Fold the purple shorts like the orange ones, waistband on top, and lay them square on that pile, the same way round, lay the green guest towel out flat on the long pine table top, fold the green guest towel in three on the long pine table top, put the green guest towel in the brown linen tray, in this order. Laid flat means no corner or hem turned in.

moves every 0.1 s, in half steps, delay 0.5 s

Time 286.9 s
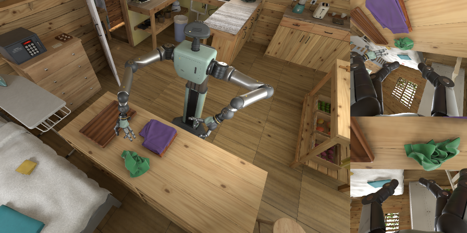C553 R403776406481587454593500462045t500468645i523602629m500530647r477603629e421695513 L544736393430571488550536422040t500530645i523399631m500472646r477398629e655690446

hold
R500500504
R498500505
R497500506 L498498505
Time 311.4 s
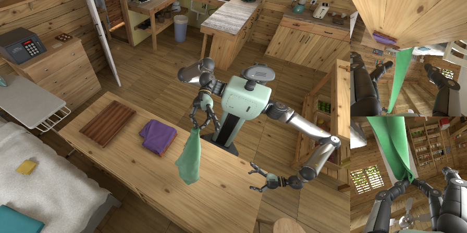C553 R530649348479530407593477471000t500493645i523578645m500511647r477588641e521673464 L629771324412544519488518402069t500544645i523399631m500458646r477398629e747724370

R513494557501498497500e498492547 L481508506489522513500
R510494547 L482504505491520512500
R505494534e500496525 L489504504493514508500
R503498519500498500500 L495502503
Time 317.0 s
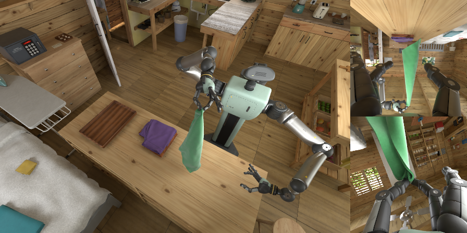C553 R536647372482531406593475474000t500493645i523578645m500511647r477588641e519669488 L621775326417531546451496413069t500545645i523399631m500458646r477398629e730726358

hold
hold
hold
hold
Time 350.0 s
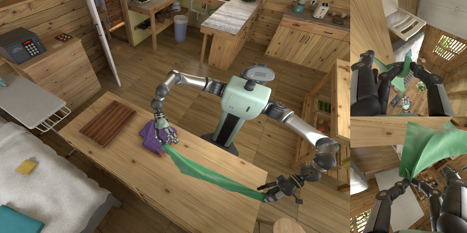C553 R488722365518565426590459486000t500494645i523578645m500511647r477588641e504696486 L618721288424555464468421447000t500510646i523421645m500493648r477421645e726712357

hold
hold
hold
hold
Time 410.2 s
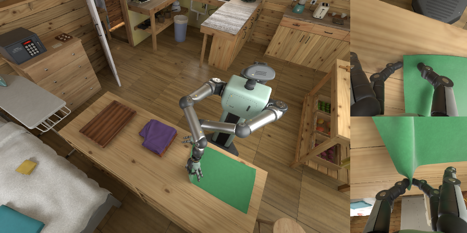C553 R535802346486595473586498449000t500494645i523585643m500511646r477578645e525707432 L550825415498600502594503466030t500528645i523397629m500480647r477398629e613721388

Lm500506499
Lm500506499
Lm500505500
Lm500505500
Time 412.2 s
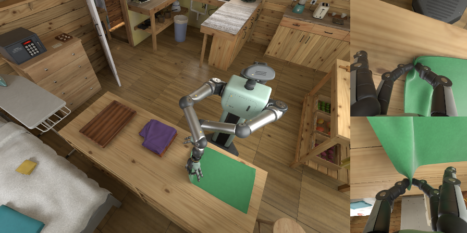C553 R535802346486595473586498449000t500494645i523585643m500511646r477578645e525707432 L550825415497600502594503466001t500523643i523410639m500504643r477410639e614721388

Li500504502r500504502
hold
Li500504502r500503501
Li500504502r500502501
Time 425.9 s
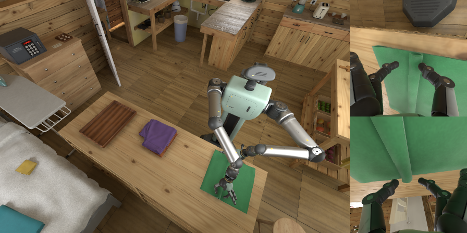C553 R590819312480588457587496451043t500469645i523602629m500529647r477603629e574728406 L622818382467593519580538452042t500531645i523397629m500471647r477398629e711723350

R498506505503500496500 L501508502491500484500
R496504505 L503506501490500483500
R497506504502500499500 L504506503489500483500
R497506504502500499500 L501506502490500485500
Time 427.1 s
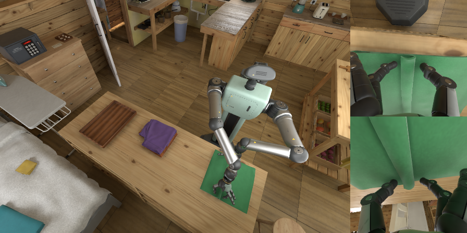C553 R589823313483590461587495451049t500466645i523602629m500533647r477603629e576731406 L624823382497600502586504449049t500534645i523397629m500467647r477398629e682718347

Rt500501500m500498500 Lt500498500m500502500
Rt500505500m500495500 Lt500495500m500505500
hold
Rt500505500m500495500 Lt500495500m500505500
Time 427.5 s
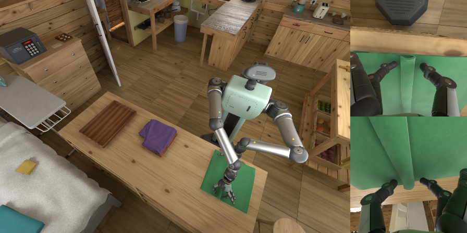C553 R589823313483590461587495451049t500466645i523602629m500533647r477603629e576731406 L624823382497600502586504449050t500534645i523397629m500467647r477398629e681718347

Rt500505500m500495500 Lt500495500m500505500
Rt500505500m500495500 Lt500495500m500505500
Rt500505500m500495500 Lt500495500m500505500
Rt500505500m500495500 Lt500495500m500505500
Rt500505500m500495500 Lt500495500m500505500
Rt500505500m500495500 Lt500495500m500505500
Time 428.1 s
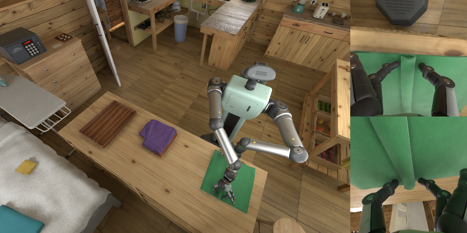C553 R589823313483590461587495451041t500469645i523602629m500528647r477603629e576731406 L624823382497600502586504449041t500530645i523397629m500471647r477398629e681718347

Rt500505500m500495500 Lt500495500m500506500
Rt500505500m500495500 Lt500495500m500506500
Rt500505500m500495500 Lt500495500m500506500
Rt500505500m500495500 Lt500495500m500506500
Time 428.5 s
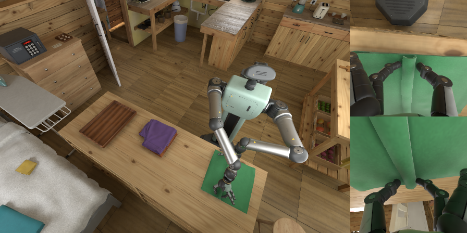C553 R589823313483590461587495451031t500474645i523602629m500523647r477603629e576731406 L624823382497600502586504449031t500525645i523397629m500477647r477398629e681718347

Rt500506500m500494500 Lt500495500m500506500
Rt500506500m500494500 Lt500495500m500507499
Rt500506499m500493499 Lt500495500m500507499
Rt500506499m500493499 Lt500495500m500506499
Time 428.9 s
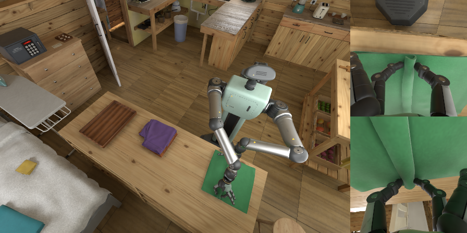C553 R589823313483590461587495451022t500478645i523602629m500518647r477603629e576731406 L624823382497600502586504449020t500520645i523397629m500482647r477398629e681718347

Rt500506499m500493499 Lt500495500m500506500
Rm500493500 Lt500494500m500506500
Rt500505500m500494499 Lt500493499m500507499
Rt500505500m500493499 Lt500496498m500505498
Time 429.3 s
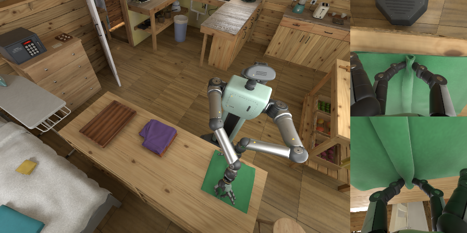C553 R589823313483590461587495451013t500483645i523602629m500514647r477603629e576731406 L624823382497600502586504449009t500515645i523397629m500488647r477398629e681718347

Rt500506500m500496499 Lt500487494i500502501m500519491r500502502
Rt500507497i500499501m500488495r500499501 Lt500479490i500505504m500530483r500504504
Rt500516493i500497503m500475487r500495504 Lt500474486i500506505m500536477r500506505
Rt500523487i500494505m500464477r500494505 Li500506505r500506505
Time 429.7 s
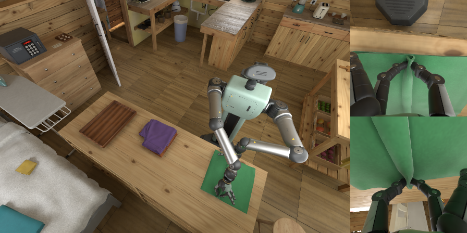C553 R589823313483590461587495451004t500487645i523602629m500509648r477603629e576731406 L624823382497600502586504449004t500513646i523397629m500491648r477398629e681718347

Rt500524487i500494505m500463476r500494505 Li500506505r500506505
Ri500494505r500494505 Li500506505r500506505
Ri500494505r500494505 Li500507505r500507505
Ri500493505r500493505 Li500507504r500507504
Ri500493504r500493504 Li500504502r500505503
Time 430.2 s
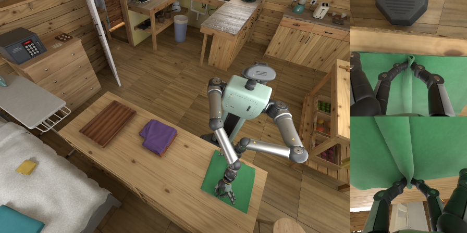C553 R589823313483590461587495451002t500489646i523602630m500508648r477602630e576731406 L624823382497600502586504449001t500512646i523401632m500493647r477401632e681718347

Ri500493504r500493504 Li500504502r500506503
Ri500493504r500493504 Li500506503r500507504
Ri500493504r500493504 Li500507504
Ri500493504r500493504 Lr500506503
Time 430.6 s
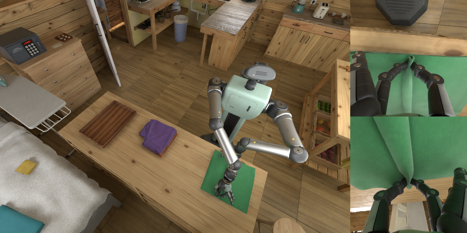C553 R589823313483590461587495451000t500489646i523595635m500507648r477594636e576731406 L624823382497600502586504449001t500512646i523408638m500493647r477408638e681718347

Ri500494503r500494503 Li500505502
Li500503501
Ri500497501 Lr500502501
Rr500498500 Li500501500
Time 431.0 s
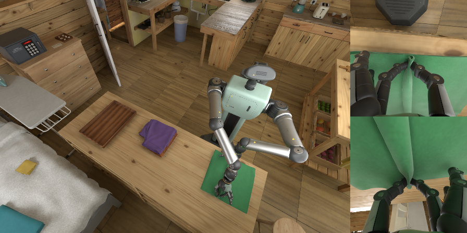C553 R589823313483590461587495451000t500490646i523587641m500507648r477586641e576731406 L624823382497600502586504449001t500512646i523414641m500493647r477415642e681718347

hold
hold
hold
hold
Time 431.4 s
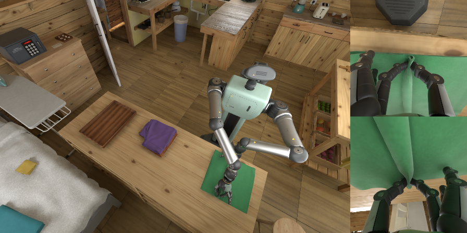C553 R589823313483590461587495451000t500490646i523578645m500507648r477579645e576731406 L624823382497600502586504449001t500512646i523422645m500493647r477421645e681718347

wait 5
R495484507 L494486506
R488468511502500499500 L489470509501500502500
R476452515 L479454516
R471446518502500499500 L472446520501500502500
R464442522 L464442522502502503500
R462446523502500499500 L459446525
R460452527503500498500 L455452527501500502500
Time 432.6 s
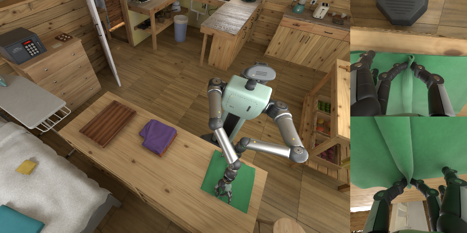C553 R588821313483590461587495451000t500489646i523578645m500507648r477577645e575730406 L623821382496600502586504449001t500512646i523423645m500493647r477422645e681717347

R455456530503500498500 L454454528e453468515
R451460532503500498500 L453458531
R448462534503500498500e449470524 L448462534
R446468535503500498500 L445472533
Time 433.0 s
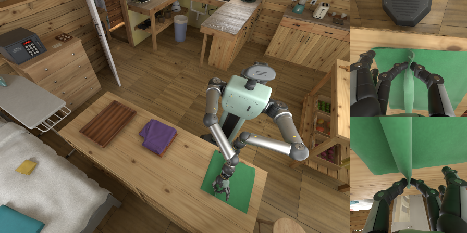C553 R582810317483591462587495451000t500489646i523578645m500507648r477577645e565722408 L617810386494600503585507448000t500511646i523423645m500493647r477422645e678711348

R446476535503500498500 L443478534
R446482535 L444482536e441482526
R447484532502500499500 L448486534e442466532
R454488528502500499500 L457490526
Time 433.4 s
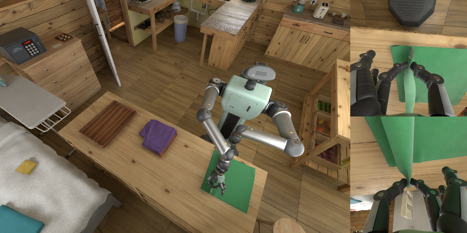C553 R572801323484592464587495451000t500489646i523578645m500507648r477577645e553715412 L606801392494600504585507449000t500511646i523423645m500493647r477422645e669705351

R467492523502500499500 L468494520
R484498513 L483498511
L497498504
hold
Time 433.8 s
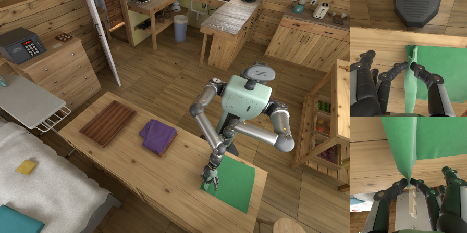C553 R560796330485593465587495451000t500489646i523578645m500507648r477577645e542710419 L594796399494600504585507449000t500511646i523423645m500493647r477422645e656701356

hold
hold
hold
hold
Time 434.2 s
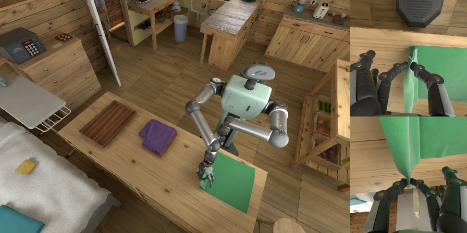C553 R554795334486593466587495451000t500489646i523578645m500507648r477577645e535708423 L588795402494600504586507449000t500511646i523423645m500493647r477422645e649698360

R501498502 L503500501
hold
hold
hold
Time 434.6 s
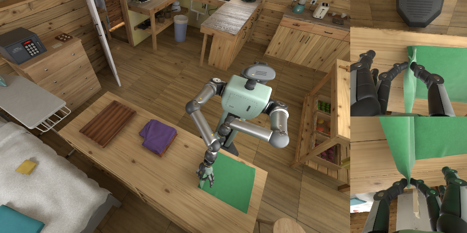C553 R554795334486593466587495451000t500489646i523578645m500507648r477577645e535708423 L588795402494600504585507449000t500511646i523423645m500493647r477422645e649698360

hold
hold
hold
hold
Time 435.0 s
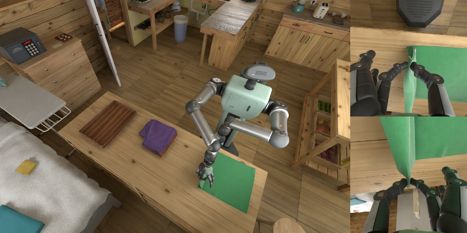C553 R554795334486593466587495451000t500489646i523578645m500507648r477577645e535708423 L589796402494600504585507449000t500511646i523423645m500493647r477422645e649698360

R511500496 L511500496
R524502486 L524502489
R538506479 L536506482
R547510474498500501500 L545508477501500502500
R548516476 L546514477
R546518477 L545518477501500502500
R544522480498500501500 L543524478
R540526482497500502500 L543528478
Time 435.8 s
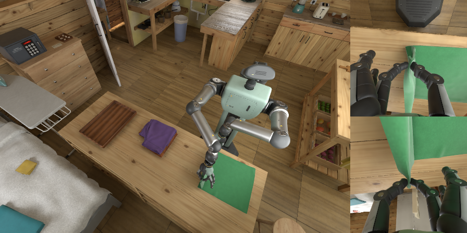C553 R556796332486593466587495451000t500489646i523578645m500507648r477577645e537709422 L591796401494600504585507449000t500511646i523423645m500493647r477422645e651698359

R538532481 L539534480501500502500
R536536482498500501500 L536538482
R532540484498500501500 L534542483
R527546487497500502500 L531544485
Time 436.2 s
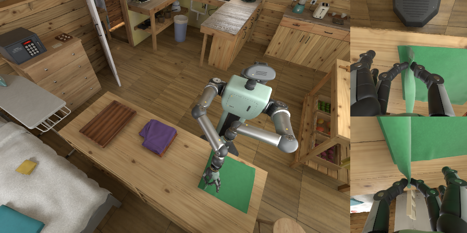C553 R566799326486593466587495451000t500489646i523578645m500507648r477577645e546712416 L600799396492600504585509449000t500511646i523423645m500493647r477422645e661701354

R522548490 L525546488
R517544493497500502500 L519546489
R513538495 L515540494e514524497
R508526498e519522497 L511528499
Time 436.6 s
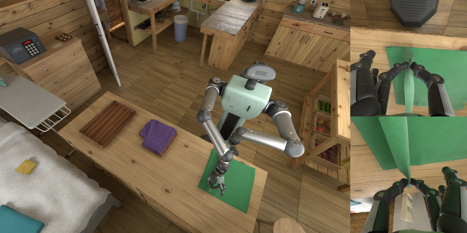C553 R574806321485592465587495451000t500489646i523578645m500507648r477577645e555718411 L609807391491599505585510449000t500511646i523423645m500493647r477422645e671706350

R504512503 L503512501
hold
hold
hold
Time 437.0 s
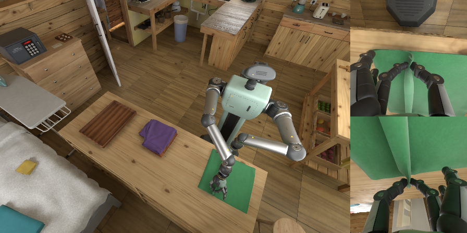C553 R580817318484592463587496451000t500489646i523578645m500507648r477577645e563726409 L614817387491599505585510449000t500511646i523423645m500493647r477422645e676714348

hold
hold
R499498503 L497498504
hold
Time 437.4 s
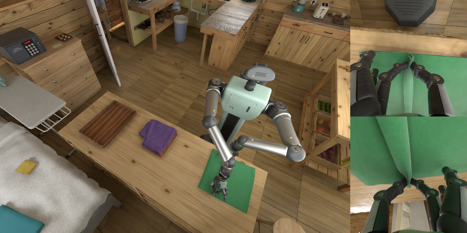C553 R581821318484591463587495451000t500489646i523578645m500507648r477577645e565728408 L616821387491599505585510449000t500511646i523423645m500493647r477422645e677715348

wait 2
R499502503499500498500 L499502503498500497500
R497506504498498497500 L501504502496500493500
R497508504496498497500 L500506500492500490500
R499506503496498497500 L498506501492500490500
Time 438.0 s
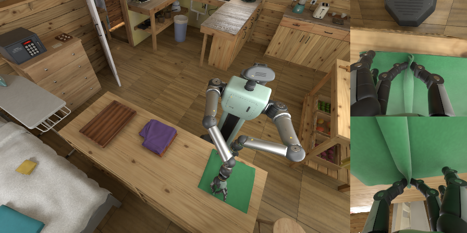C553 R581821318484591463587495451000t500489646i523578645m500507648r477577645e565728408 L615821387491599505585510449000t500511646i523423645m500493647r477422645e676715348

hold
R499498503499500498500
hold
hold
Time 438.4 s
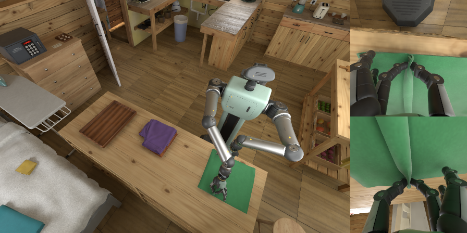C553 R581822318485591462587494451000t500489646i523578645m500507648r477577645e563729408 L616822386495600503586506449000t500511646i523423645m500493647r477422645e674715348

Rt500523487m500465477r500501500 Lt500476487m500534478
Rt500516491i500506497m500474484r500506498 Lt500482491i500493497m500525485r500494497
Rt500504496i500517491m500492494r500514493 Lt500495497i500486493m500507495r500484490
Rt500495499i500518489m500506498r500521487 Lt500504499i500482489m500493499r500482489
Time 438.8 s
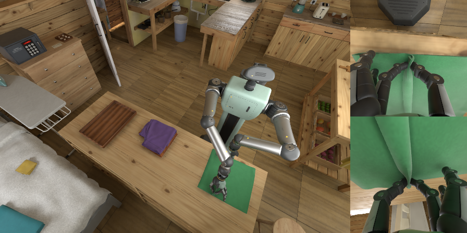C553 R581823317486591461587492452000t500490646i523578645m500507648r477577645e562729409 L616822386498600501586502448000t500511646i523423645m500493647r477422645e669715349

Rt500494500i500516489m500508499 Lt500506499m500492499
Rt500493501i500507494m500508500r500512491 Li500487490m500492500r500489492
Ri500506495r500507494 Li500491493r500492493
Rt500498500m500502500 Lm500498500r500494495
hold
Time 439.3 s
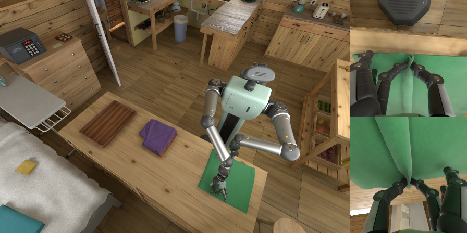C553 R581823317486591461587492452001t500489645i523584642m500507647r477583643e562729409 L616822386498600501586502448001t500511646i523417643m500493647r477417643e669715349

Rm500499500 Lt500499500m500501500
Rt500501500i500506495 Lt500499500
Rt500504499i500504497m500494498r500497502 Lt500498499m500504499r500501501
Rt500506498i500499500m500492497r500495505 Lt500495498i500504504m500508497r500505504
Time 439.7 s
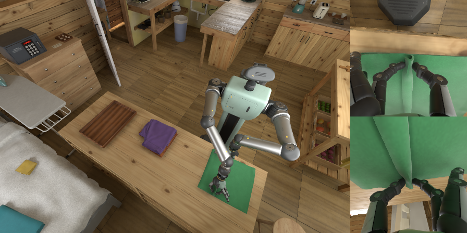C553 R581823317486591461587492452015t500483645i523595636m500516646r477600631e562729409 L616822386498600501586502448014t500517645i523400631m500485647r477401632e669715349

Ri500495504r500494505 Lt500496499i500506505m500506498r500506505
Rt500502500i500494505m500498500r500494505 Lm500503499r500506505
Ri500494505m500501501r500494505 Lt500500501i500505504m500499501r500506504
Ri500497502m500502501r500494504 Li500504503r500505504
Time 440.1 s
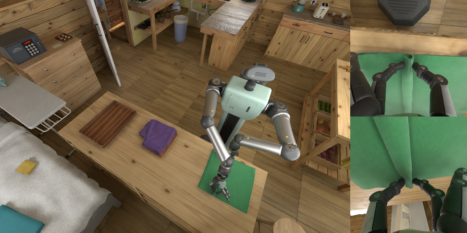C553 R581823317486591461587492452015t500483645i523599632m500515646r477603629e562729409 L616822386498600501586502448014t500517645i523398629m500485647r477397629e669715349

Ri500501499r500497502 Li500503502r500503502
R501498502t500498500i500504496m500503501r500499500 L503498501t500502500i500501500m500497500r500499499
R503498501t500492501i500507494m500508502r500507495 L504498500t500507501i500495496m500492501r500494496
R507498501t500487501i500507494m500513502r500510492 L506500499t500512500i500491493m500487501r500491493
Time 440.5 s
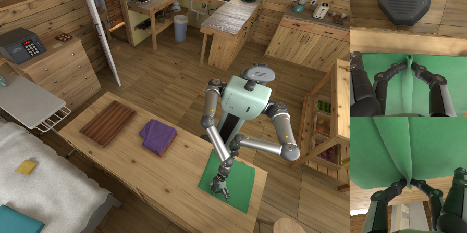C553 R581823317486591461587492452005t500487644i523596635m500510645r477596634e562729409 L616822386498600501586502448006t500513644i523404634m500490645r477403634e669715349

R510498497i500506495m500512501r500509493 L508500498m500488501r500492494
R510498497i500504497 L510498497t500508500i500495496
R510498497 L511498496
R510498497 L511498496
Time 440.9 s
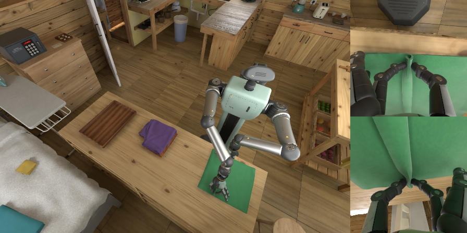C553 R581823317486591460587492452008t500486644i523595635m500512646r477592637e562729409 L616822386498600501586502448009t500515644i523407636m500488646r477406636e670715349

R511498499t500499500 L510500494
R509498500t500499500 L509500495
R506498499 L506498499
R503498501 L503498501
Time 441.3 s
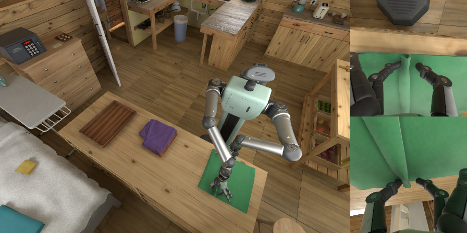C553 R583823316486591461587492452032t500475645i523603629m500524647r477602629e564730408 L618822385498600501586502448032t500525645i523398629m500476647r477398630e672715349

Rt500499499
hold
Rt500500499
hold
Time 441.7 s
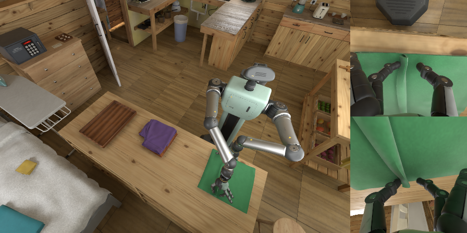C553 R585823315486591461587492452034t500473645i523603629m500525647r477603629e567730408 L620823384498600501586502448034t500526645i523397629m500475647r477397629e675715348

R502498503 L501498502
R504498503t500500501 L503498501
R506498499 L506498499
R510498497497500499500 L510500497
R513498495497498499500t500501500 L511500496
R513498495 L511498496
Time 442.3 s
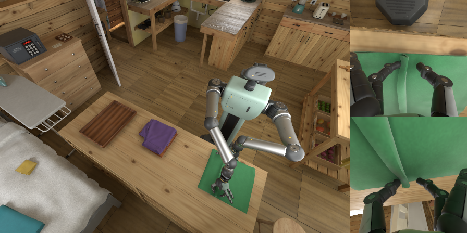C553 R586823315486591461587492452035t500473644i523603629m500525647r477603629e568731408 L620822383498600501586502448034t500526645i523397629m500475647r477397629e675715348

R513496495497500499500 L513498495
R511496496497500499500 L513500495
R514496497497498499500 L511500496
R514498497t500501500 L511500496
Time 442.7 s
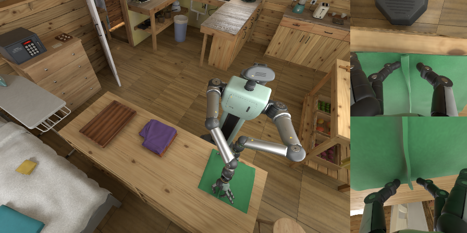C553 R587823314487591460587492452035t500472645i523603629m500525647r477603629e569731407 L622823383498600501586502448034t500526645i523397629m500475647r477397629e677715348

R511498496497500499500 L513500495m500501500e512494500
R511498496497500499500 L513498495
R511498499497500499500 L510498494
R509498500 L509500495
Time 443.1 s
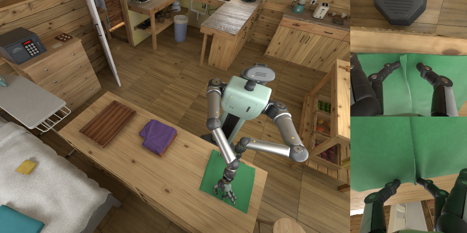C553 R590823312487590459588491453035t500473645i523603629m500525647r477603629e572732407 L625823381498600501586502448034t500526645i523397629m500474647r477397629e681715347

R506498499 L508500498
hold
Rt500501499
hold
